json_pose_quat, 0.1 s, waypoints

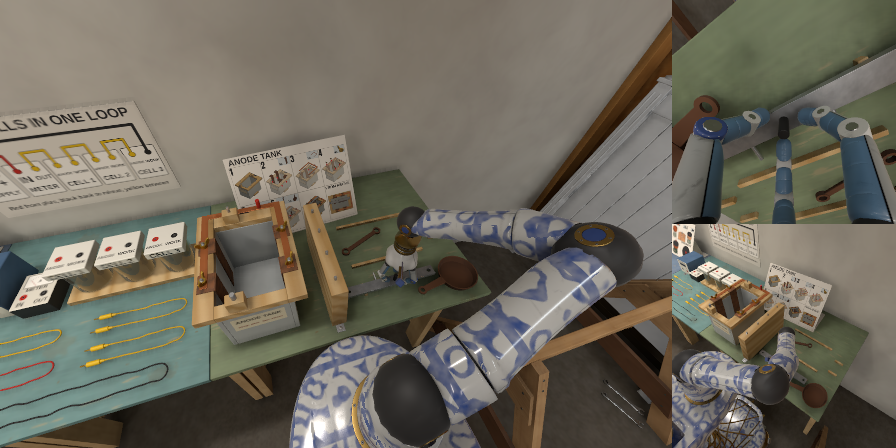R 389 -177 39, 1 0 -100, 86 50 1, 35, tips 0 -26 147, 22 13 147, -22 13 147. Base. Camera 16 128 774, 64 -19 -74, -29 -96 0
{"arm": {"position": [0.389, -0.177, 0.039], "rotation": [0.004, 0.499, 0.867, 0.001], "gripper": 0.035, "thumb": [0.000, -0.026, 0.147], "index": [0.022, 0.013, 0.147], "middle": [-0.022, 0.013, 0.147]}, "base": [0.000, 0.000, 0.000]}

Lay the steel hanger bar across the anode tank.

{"arm": {"position": [0.389, -0.177, 0.040], "rotation": [0.006, 0.503, 0.865, -0.004], "gripper": 0.023, "thumb": [0.000, -0.018, 0.147], "index": [0.017, 0.009, 0.147], "middle": [-0.017, 0.010, 0.147]}}
